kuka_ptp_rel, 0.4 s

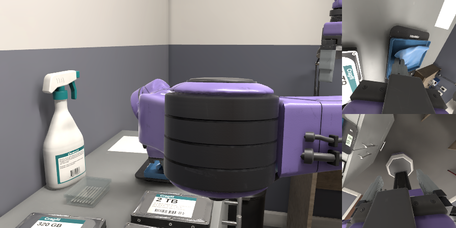R joints 142 28 76 108 102 108 -141, 357 -40 258, 0 0 -100, 0 -100 0, 94. L joints 129 84 45 110 -58 -60 80, 522 337 51, 40 -40 -82, 58 -58 57, 2. Torso joints 628. Camera -69 699 337, 83 -51 -23, -53 -85 0

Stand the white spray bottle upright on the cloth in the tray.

L: PTP_REL {A1 0.13, A2 0.21, A3 0.05, A4 0.03, A5 0.08, A6 -0.35, A7 0.03}
L: GRIP(12.5)
